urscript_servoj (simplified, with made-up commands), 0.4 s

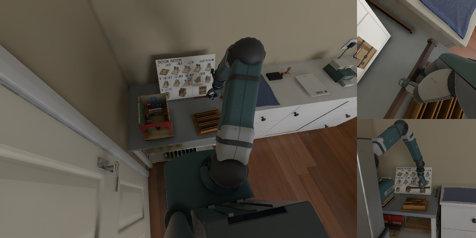R joints 19 51 95 33 82, 570 -138 875, 12 59 -80, -15 -79 -60, 0, tips 42 49 118, 20 48 122, 5 40 64. Torso joints 718. Base. Head -10 61. Camera 5 162 1652, 48 -8 -87, -17 -99 0
servoj([0.3322, 0.8947, 1.6615, 0.5800, 1.4286])
rq_move(255)
set_thumb([0.042, 0.049, 0.118])
set_index([0.020, 0.048, 0.122])
set_middle([0.005, 0.040, 0.064])
set_torso([0.718])
set_base([0.000, 0.000, 0.0000])
set_head([-0.1670, 1.0580])

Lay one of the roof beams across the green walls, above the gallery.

servoj([0.3022, 0.6656, 1.7051, 0.7685, 1.2976])
set_thumb([0.034, 0.059, 0.114])
set_index([0.020, 0.043, 0.120])
set_middle([0.005, 0.040, 0.063])
set_base([0.000, 0.000, 0.0002])
set_head([-0.1644, 1.0581])
